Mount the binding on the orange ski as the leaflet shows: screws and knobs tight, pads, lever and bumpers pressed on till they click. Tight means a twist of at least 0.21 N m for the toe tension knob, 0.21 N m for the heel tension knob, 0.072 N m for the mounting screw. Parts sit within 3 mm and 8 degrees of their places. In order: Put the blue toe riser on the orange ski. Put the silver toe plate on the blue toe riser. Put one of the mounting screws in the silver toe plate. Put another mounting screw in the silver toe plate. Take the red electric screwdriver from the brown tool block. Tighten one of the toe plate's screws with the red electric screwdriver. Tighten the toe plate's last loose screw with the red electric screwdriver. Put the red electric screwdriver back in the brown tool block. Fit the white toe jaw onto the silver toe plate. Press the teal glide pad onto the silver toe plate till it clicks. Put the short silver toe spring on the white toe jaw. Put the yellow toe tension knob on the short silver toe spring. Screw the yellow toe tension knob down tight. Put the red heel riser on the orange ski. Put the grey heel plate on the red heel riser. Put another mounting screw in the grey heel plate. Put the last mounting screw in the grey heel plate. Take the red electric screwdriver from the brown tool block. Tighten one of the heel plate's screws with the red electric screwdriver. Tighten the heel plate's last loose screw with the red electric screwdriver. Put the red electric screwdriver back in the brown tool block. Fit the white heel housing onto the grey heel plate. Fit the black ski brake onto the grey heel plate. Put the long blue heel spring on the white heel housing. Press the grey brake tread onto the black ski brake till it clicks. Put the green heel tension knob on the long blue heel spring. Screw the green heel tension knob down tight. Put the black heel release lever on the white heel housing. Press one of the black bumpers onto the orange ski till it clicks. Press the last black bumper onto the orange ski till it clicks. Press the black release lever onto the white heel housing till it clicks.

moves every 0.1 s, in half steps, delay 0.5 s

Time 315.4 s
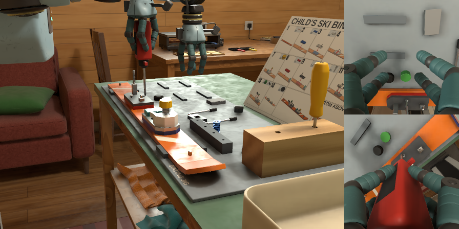C518 R480533517500600505459504409015t520485628i519516628m481517629r481481630e497485447 L516553535500600500534500406039t519528631i519472631m481472631r481528631e445495575

hold
hold
hold
hold
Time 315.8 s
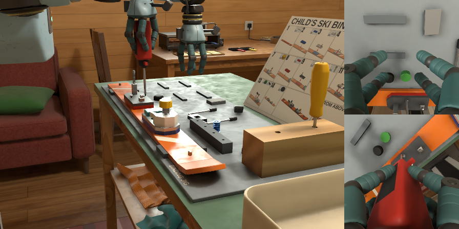C518 R480533517500600505459504409015t520485628i519516628m481517629r481481630e497485447 L516552535500600500534500406039t519528631i519472631m481472631r481528631e445495575

R498508506
hold
hold
hold
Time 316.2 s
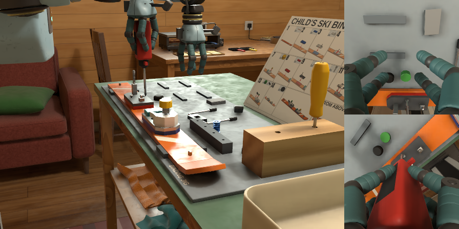C518 R480533517500600504459504409015t520485628i519516628m481517629r481481630e497485447 L516552535500600500534500406039t519528631i519472631m481472631r481528631e445495575

hold
hold
hold
hold
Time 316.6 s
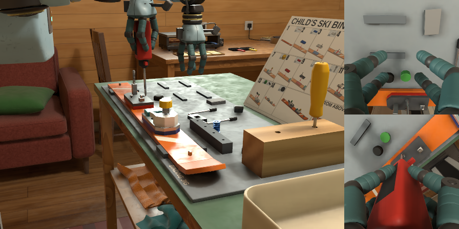C518 R480533517501600504459504409015t520485628i519516628m481517629r481481630e497485447 L516552535500600500534500406039t519528631i519472631m481472631r481528631e445495575

hold
hold
hold
R500510506
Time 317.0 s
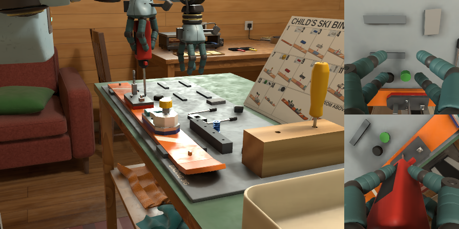C518 R480533517501600504459504409015t520485628i519515628m481517629r481481630e497485448 L516552535500600500534500406039t519528631i519472631m481472631r481528631e445495575

hold
hold
hold
hold
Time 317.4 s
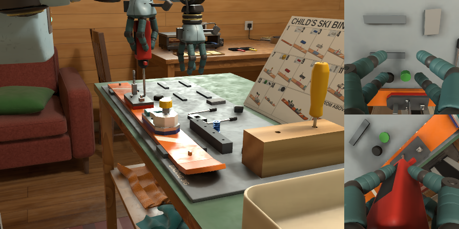C518 R480533517500600503459503409015t520485628i519515628m481517629r481481630e496485448 L516552535500600500534500406039t519528631i519472631m481472631r481528631e445495575

hold
hold
hold
Ri500465478m500462476r500542472
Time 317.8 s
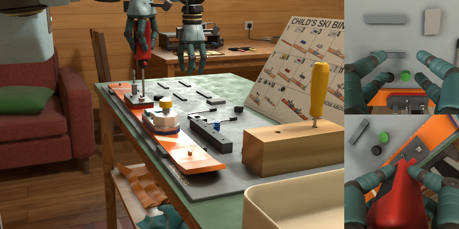C518 R480533517500600503459503409015t520485628i519515628m481517629r481481630e496485448 L516552535500600500534500406039t519528631i519472631m481472631r481528631e445495575

hold
hold
hold
hold
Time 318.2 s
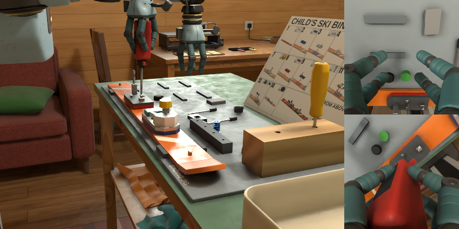C518 R480533517499600504459503409015t521484629i519515628m481517629r481480630e497485448 L516552535500600500534500406039t519528631i519472631m481472631r481528631e445495575

hold
hold
R501512504
hold
